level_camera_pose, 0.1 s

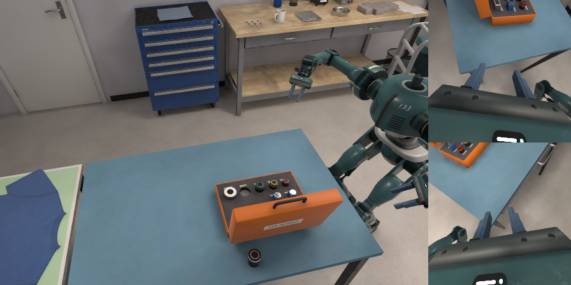R 400 885 1266, -39 71 -59, -83 0 55, 36. L 655 900 632, -68 71 17, 24 0 97, 60. Base. Camera 1857, -2 69 73, 100 3 0
R600721567461571441417500555036 L664725408432571517524500597060 B500500500

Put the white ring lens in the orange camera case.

B505510487
